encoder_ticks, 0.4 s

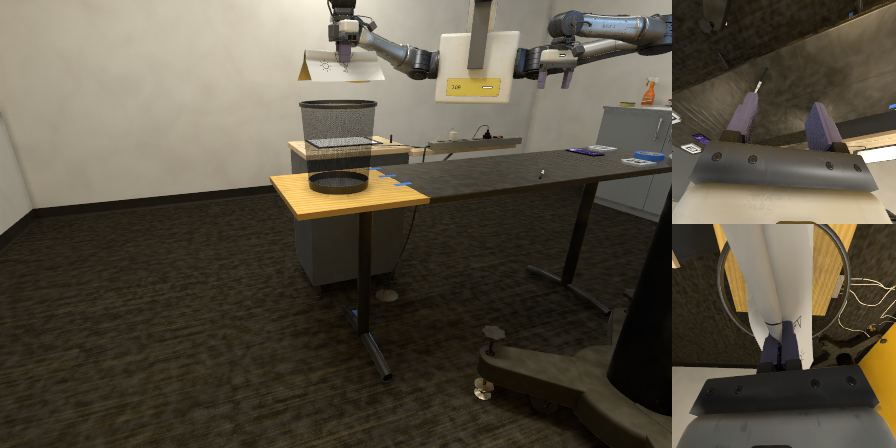R joints 117 46 -108 68 106 -99 -122, 605 -399 1162, 0 0 -100, 60 80 0, 2. L joints 110 60 -95 130 106 -94 78, 384 249 1077, 0 0 -100, 14 -99 0, 60. Torso joints 292. Base. Camera 1830 14 1111, -87 -32 -37, -34 94 -1
3384,2569,824,2823,3259,917,658,2,3301,2733,973,3523,3252,984,2934,60,292,0,0,2048

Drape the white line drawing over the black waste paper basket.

3385,2569,824,2824,3259,917,660,0,3301,2734,973,3524,3252,984,2933,60,292,-1,1,2048
